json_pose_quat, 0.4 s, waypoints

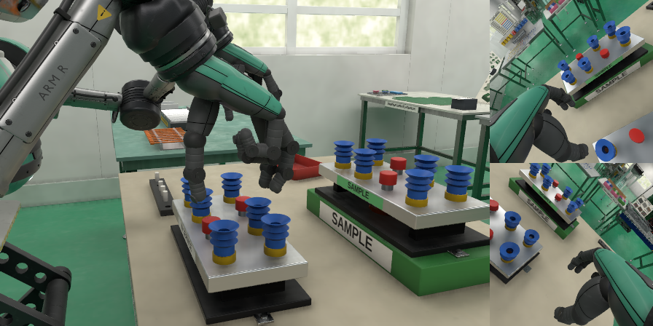R 374 -416 234, 0 -1 -100, 99 16 -1, 69, tips 15 5 124, 23 87 126, 6 90 125, -10 40 67, -21 39 60. L 521 -39 248, 0 0 -100, -100 0 0, 68, tips 15 -5 124, 24 -87 126, 6 -90 125, -10 -41 66, -21 -39 60. Base. Camera 244 -836 373, 31 92 -26, 95 -32 0
{"right": {"position": [0.374, -0.416, 0.234], "rotation": [0.000, 0.648, 0.762, -0.004], "gripper": 0.069, "thumb": [0.015, 0.005, 0.124], "index": [0.023, 0.087, 0.126], "middle": [0.006, 0.090, 0.125], "ring": [-0.010, 0.040, 0.067], "little": [-0.021, 0.039, 0.060]}, "left": {"position": [0.521, -0.039, 0.248], "rotation": [0.000, 0.707, -0.707, 0.000], "gripper": 0.068, "thumb": [0.015, -0.005, 0.124], "index": [0.024, -0.087, 0.126], "middle": [0.006, -0.090, 0.125], "ring": [-0.010, -0.041, 0.066], "little": [-0.021, -0.039, 0.060]}, "base": [0.000, 0.000, 0.000]}

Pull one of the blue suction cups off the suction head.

{"right": {"position": [0.390, -0.324, 0.186], "rotation": [-0.003, 0.541, 0.841, 0.001], "gripper": 0.055, "thumb": [0.015, 0.011, 0.124], "index": [0.023, 0.083, 0.126], "middle": [0.006, 0.083, 0.125], "ring": [-0.011, 0.040, 0.066]}, "left": {"gripper": 0.034, "thumb": [0.015, -0.023, 0.124], "index": [0.024, -0.068, 0.126], "middle": [0.006, -0.070, 0.125]}}
